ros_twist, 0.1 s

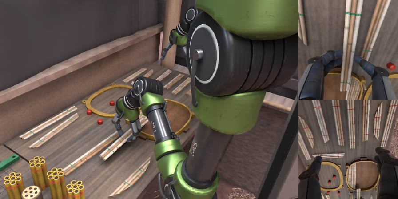R 417 -540 164, 0 0 -100, -99 10 0, 126, tips 0 -75 146, 12 74 147, -12 74 147. L 425 -66 45, 5 0 -100, 99 -11 5, 26, tips 0 22 145, 12 -21 146, -12 -22 146. Base. Camera 52 601 675, 34 -78 -53, -90 -43 5

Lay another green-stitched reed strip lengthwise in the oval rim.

right_twist: {linear: {x: 0.000, y: 0.000, z: 0.000}, angular: {x: 0.00, y: 0.00, z: 0.00}}
right_gripper: {position: 0.126}
right_thumb: {thumb_x: 0.000, thumb_y: 0.000, thumb_z: 0.000}
right_index: {index_x: 0.000, index_y: 0.000, index_z: 0.000}
right_middle: {middle_x: 0.000, middle_y: 0.000, middle_z: 0.000}
left_twist: {linear: {x: -0.011, y: -0.054, z: 0.001}, angular: {x: 0.00, y: 0.00, z: 0.00}}
left_gripper: {position: 0.011}
left_thumb: {thumb_x: 0.000, thumb_y: 0.000, thumb_z: 0.000}
left_index: {index_x: 0.000, index_y: 0.000, index_z: 0.000}
left_middle: {middle_x: 0.000, middle_y: 0.000, middle_z: 0.000}
cmd_vel: {linear: {x: 0.000, y: 0.000}, angular: {z: 0.00}}
